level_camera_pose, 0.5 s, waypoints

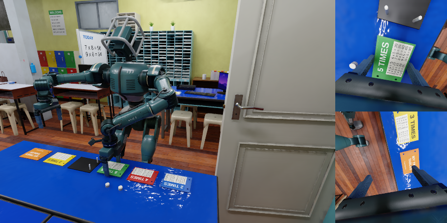R -655 379 869, 0 100 0, -25 0 -97, 110. L -255 521 666, 0 100 0, 25 -1 97, 89. Base. Camera 540, 0 33 94, 100 -1 0
R336595467500600500475500403110 L436630417500600500525499597089 B500500500

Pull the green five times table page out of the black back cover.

L436631417500600500525499597083
